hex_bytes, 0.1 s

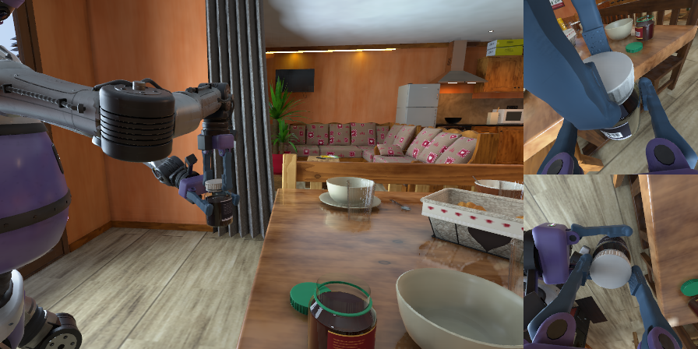R -114 173 728, 0 100 0, 75 0 -66, 58. L -103 229 722, 77 30 -56, -59 1 -80, 84. Camera 317, 0 21 98, 100 0 0

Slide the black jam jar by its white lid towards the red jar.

800800800800800800851800800800800800800000
